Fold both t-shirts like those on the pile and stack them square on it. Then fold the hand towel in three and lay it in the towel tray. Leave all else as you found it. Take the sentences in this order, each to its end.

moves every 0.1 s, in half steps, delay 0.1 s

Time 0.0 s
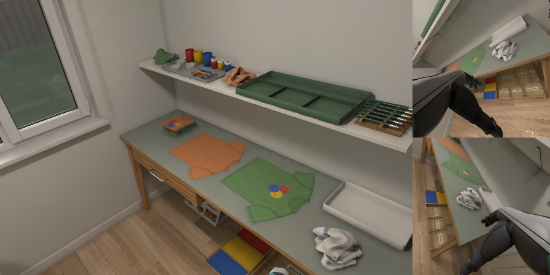C531 R624719357500600500521500598096t515488623i521606624m504606625e632707272 L537709364500600500479500402096t515512623i521394624m504394625e489713314

hold
B500500496
B500500487
B500500474
B500500461
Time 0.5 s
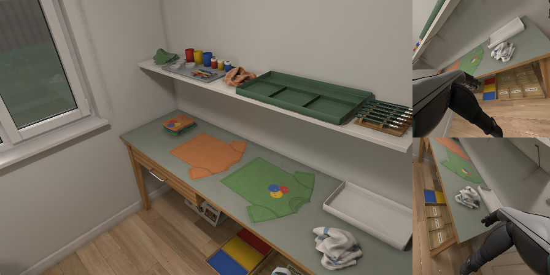C531 R626719355500600500524500597096t515488623i521606624m504606625e632707271 L540709363500600500476500403096t515512623i521394624m504394625e490713315

B500500449
B500500440
B500500434
B500500429
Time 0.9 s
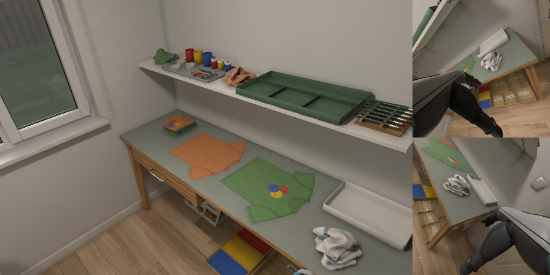C531 R640719338500600500540500592096t515488623i521606624m504606625e632707255 L557709361500600500460500408096t515512623i521394624m504394625e499713320

B500500427
B500500428
B500500430
B500500435
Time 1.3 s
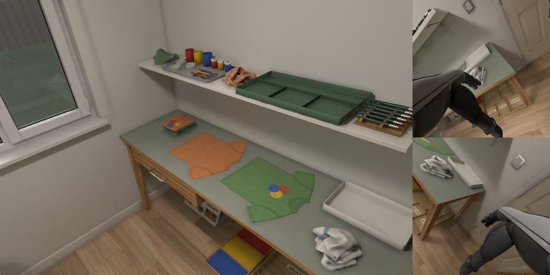C531 R655719312500600500559500581096t515488623i521606624m504606625e629707233 L578709353500600500441500419096t515512623i521394624m504394625e512713326

B500500443
B500500453
B500500464
B500500476
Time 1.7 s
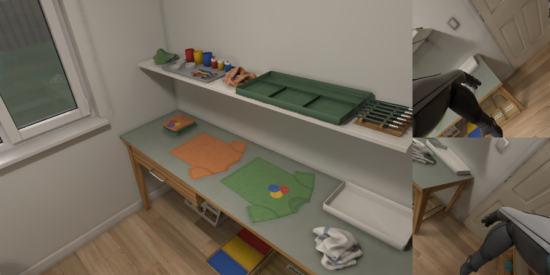C531 R661719291500600500572500570096t515488623i521606624m504606625e622707216 L592709344500600500428500430096t515512623i521394624m504394625e524713329

B500500489
B500501498
B501504501
B502509501
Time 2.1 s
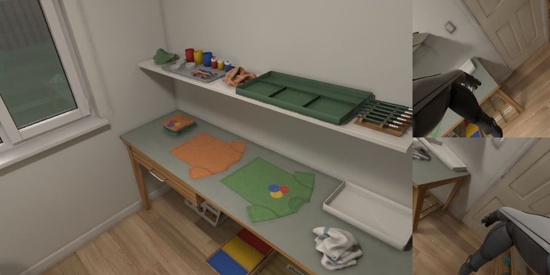C531 R662719287500600500574500567096t515488623i521606624m504606625e620707212 L595709342500600500426500432096t515512623i521394624m504394625e527713329

B503513501
B504516500
B505519500
B505523500
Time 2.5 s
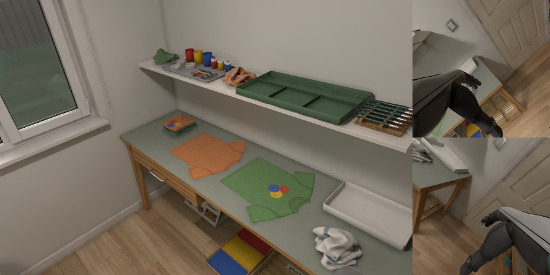C531 R659719293500600500574500568096t515488623i521606624m504606625e617707217 L592709348500600500426500432096t515512623i521394624m504394625e524713334

B506527501
B507530501
B508533501
B508536500
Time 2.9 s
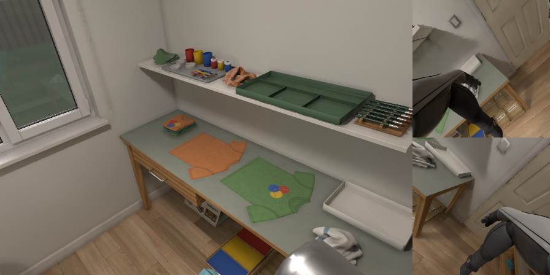C531 R653719304500600500574500568096t515488623i521606624m504606625e611707228 L585709359500600500427500432096t515512623i521394624m504394625e518713344

B509540500
B510543501
B511546501
B511548501
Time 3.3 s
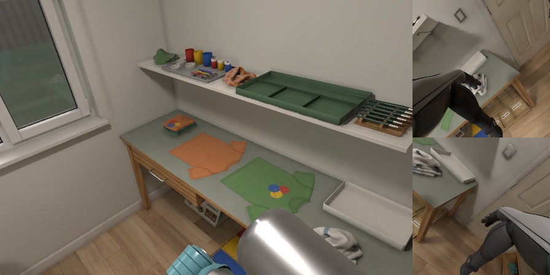C531 R645719318500600500573500568096t515488623i521606624m504606625e603707244 L577709373500600500427500432096t515512623i521394624m504394625e509713360

B512551501
B513554501
B513557501
B513559502
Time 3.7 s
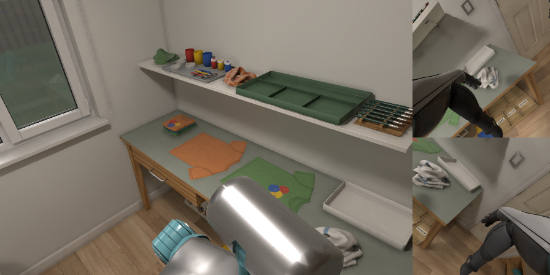C531 R631719342500600500573500568096t515488623i521606624m504606625e591707264 L564709396500600500427500432096t515512623i521394624m504394625e498713380

B514560502
B515562501
B515564501
B515566501
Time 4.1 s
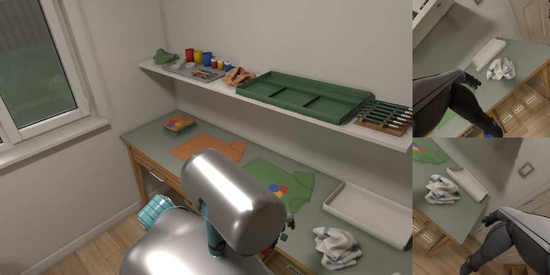C531 R617719367500600500573500568096t515488623i521606624m504606625e578707289 L549709421500600500427500431096t515512623i521394624m504394625e484713404

B516568501
B516569502
B516570502
B516571501
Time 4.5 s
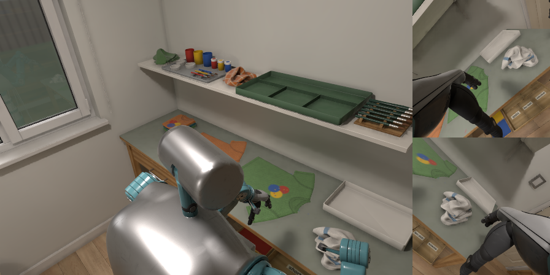C531 R603719391500600500573500569096t515488623i521606624m504606625e562707316 L535709445500600500428500431096t515512623i521394624m504394625e468713431

B517571501
B517572502
B517572502
B517572501
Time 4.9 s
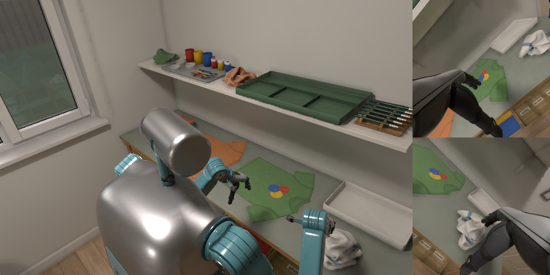C531 R587719420500600500572500569096t515488623i521606624m504606625e546707345 L518709473500600500428500431096t515512623i521394624m504394625e451713459

B517572501
B516572502
B516572502
B517571501
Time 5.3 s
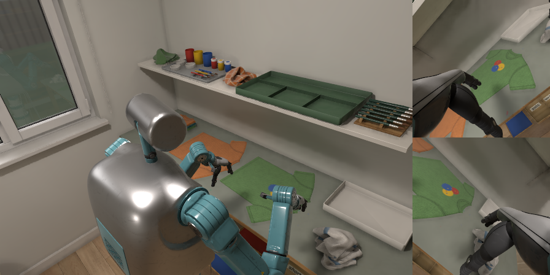C531 R567719452500600500572500569096t515488623i521606624m504606625e529707373 L499709506500600500428500430096t515512623i521394624m504394625e433713487

B517570501
B516569502
B515568502
B515566501
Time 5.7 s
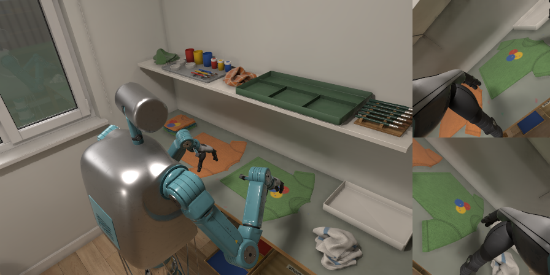C531 R551719481500600500572500570096t515488623i521606624m504606625e513707402 L482709534500600500429500430096t515512623i521394624m504394625e417713515

B515565501
B515563501
B515561501
B514559501
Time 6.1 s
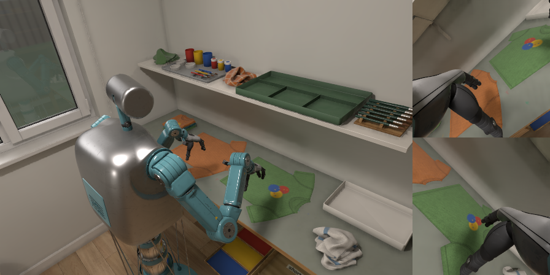C531 R535719506500600500571500570096t515488623i521606624m504606625e497707428 L466709559500600500429500430096t515512623i521394624m504394625e401713541

B513557501
B512554501
B512552502
B512549502
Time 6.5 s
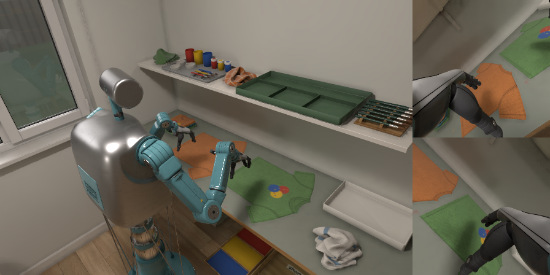C531 R522719529500600500571500570096t515488623i521606624m504606625e484707450 L452709581500600500429500430096t515512623i521394624m504394625e387713563

B511547501
B510544500
B509540501
B509537501
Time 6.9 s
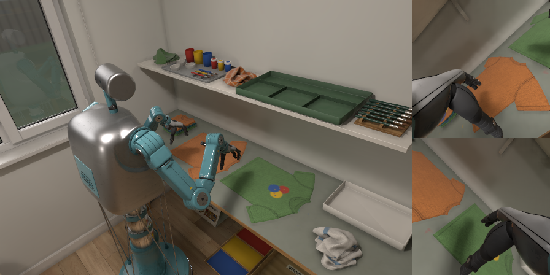C531 R511719547500600500571500571096t515488623i521606624m504606625e473707469 L441709599500600500429500429096t515512623i521394624m504394625e375713581

B508534501
B507531500
B506527500
B506524501
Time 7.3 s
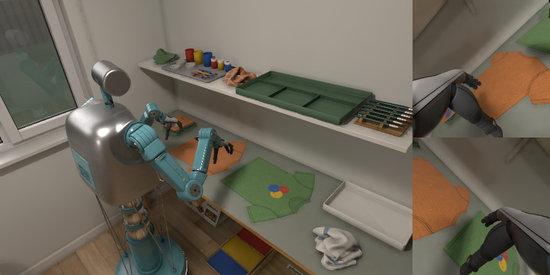C531 R503719560500600500571500571096t515488623i521606624m504606625e465707483 L433709612500600500429500429096t515512623i521394624m504394625e367713595

B505520501
B504516500
B503513500
B502510500
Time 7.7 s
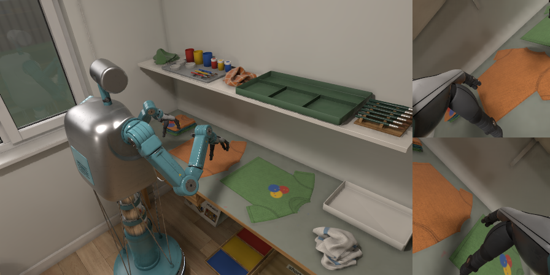C531 R498719568500600500571500571096t515488623i521606624m504606625e460707491 L428709620500600500429500429096t515512623i521394624m504394625e362713603

B501506500
hold
hold
hold
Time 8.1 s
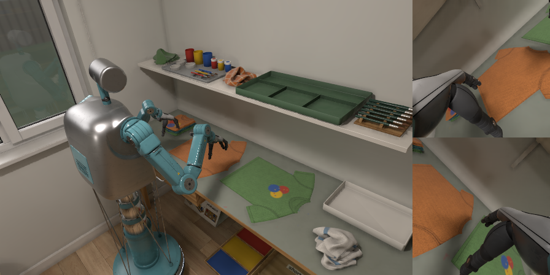C531 R497719570500600500571500571096t515488623i521606624m504606625e458707493 L427709621500600500429500429096t515512623i521394624m504394625e360713605

hold
R498500502 L497500504
R493500505 L488502518500498500500
R488498508 L476506538500496500500
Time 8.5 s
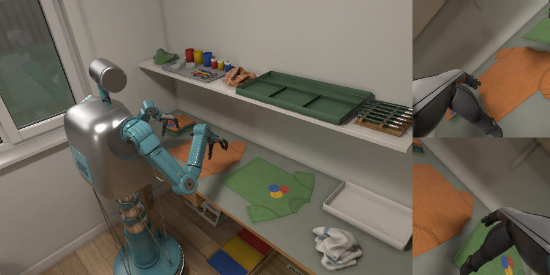C531 R497719570500600500571500571096t515488623i521606624m504606625e458707493 L427709622500600500430500429096t515512623i521394624m504394625e360713605

R482496511 L462506560500492500500
R475496513500502500500 L452506576500490500500e450498556
R473494513 L450508580500490500500e436490579
R473494515 L449508582500490500500e436490567
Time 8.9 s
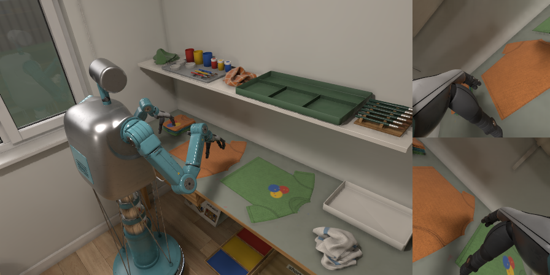C531 R493718572500600500571500570096t515488623i521606624m504606625e457708495 L419710635500600500434500425096t515512623i521394624m504394625e353713612

R473494515 L451506582500490500500
R473496513 L455504583500488500500
R473494511500502500500 L458504581500488500500
R471494515 L458506579500490500500
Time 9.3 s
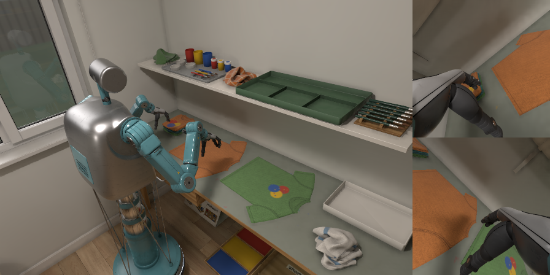C531 R487717575500600500572500570096t515488623i521606624m504606625e456709498 L409711653500600500440500420096t515512623i521394624m504394625e342711622

R471494515 L454510579500490500500
R471494513 L452512580502490500500
R473494513500502500500 L452510580502488500500
R473494515 L453510583502488500500
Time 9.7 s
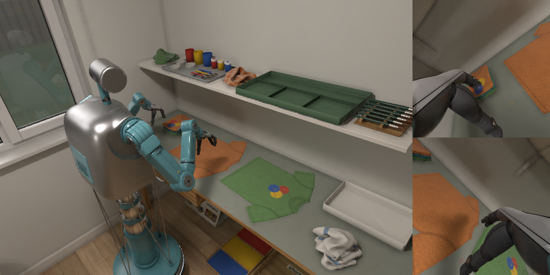C531 R481716578500600500572500569096t515488623i521606624m504606625e454711502 L399714670500600500446500416096t515512623i521394624m504394625e334710626

R473494513 L453510585500490500500
R473496511 L455508583500490500500
R478498510498502502500 L465504566502490500500
R484498509 L474502548502494500500
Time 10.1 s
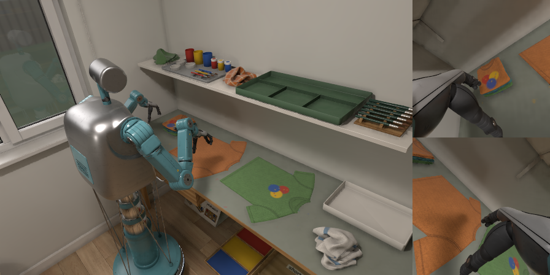C531 R475715580500600500573500569096t515488623i521606624m504606625e453711506 L389715687500600499453499412096t515512623i521394624m504394625e329707631

R491498504500500500500 L487500526
L496500507500498500500
hold
L500500498
